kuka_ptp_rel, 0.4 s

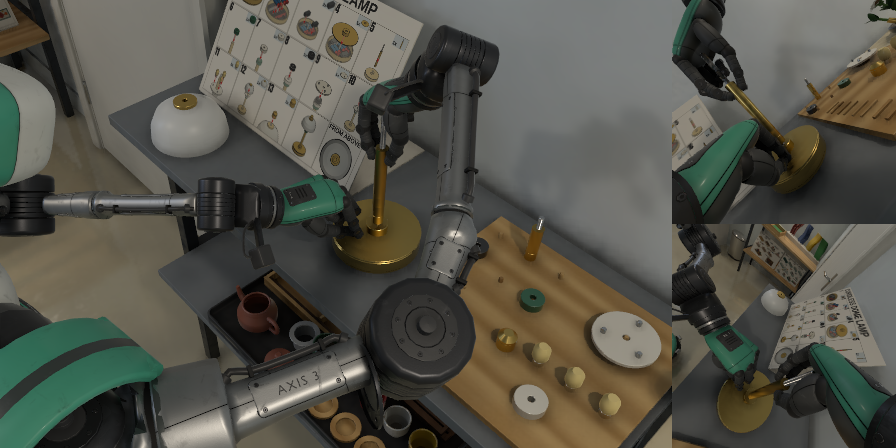R joints 98 33 -66 68 104 -83 -41, 604 -115 163, 0 -2 -100, 23 97 -2, 10, tips 14 35 124, 24 60 125, 6 58 124, -10 40 64, -21 39 57. L joints 55 20 -62 106 3 -57 49, 562 -94 22, 45 -24 -86, -76 40 -51, 0, tips 11 -52 119, 17 -57 127, 7 -44 69, -10 -42 61, -21 -40 56. Torso joints 197. Base. Camera -13 -540 770, 55 45 -71, 64 -77 1

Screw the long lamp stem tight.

R: PTP_REL {A1 4.37, A2 7.74, A3 -8.86, A4 22.37, A5 -26.40, A6 8.52, A7 63.10}
R: GRIP(0.0)
R: SET_thumb({thumb_x 1.0, thumb_y 0.1, thumb_z 1.0})
R: SET_ring({ring_x 0.1, ring_y -0.1, ring_z -3.5})
R: SET_little({little_x 0.8, little_y 1.1, little_z -1.3})
L: PTP_REL {A1 -0.05, A2 0.00, A3 -0.02, A4 -0.09, A5 -0.03, A6 0.10, A7 0.02}
L: GRIP(0.4)
